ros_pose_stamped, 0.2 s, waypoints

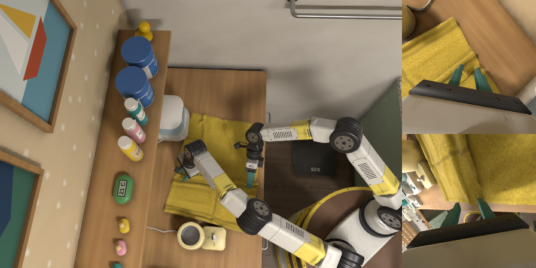R 560 178 948, -43 46 -78, 43 -66 -62, 50. L 789 393 940, 6 36 -93, 99 -15 0, 33. Camera 387 450 2526, 30 -15 -94, -64 -76 -8
right_pose: {position: {x: 0.5595, y: 0.1780, z: 0.9482}, orientation: {x: -0.899, y: -0.285, z: 0.141, w: 0.302}}
right_gripper: {position: 0.0496}
left_pose: {position: {x: 0.7891, y: 0.3930, z: 0.9402}, orientation: {x: -0.746, y: -0.640, z: -0.142, w: 0.121}}
left_gripper: {position: 0.0333}

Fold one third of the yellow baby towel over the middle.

right_pose: {position: {x: 0.5596, y: 0.1835, z: 0.9540}, orientation: {x: -0.925, y: -0.244, z: 0.136, w: 0.257}}
right_gripper: {position: 0.0566}
left_pose: {position: {x: 0.7843, y: 0.3909, z: 0.9473}, orientation: {x: -0.722, y: -0.671, z: -0.122, w: 0.115}}
left_gripper: {position: 0.0563}
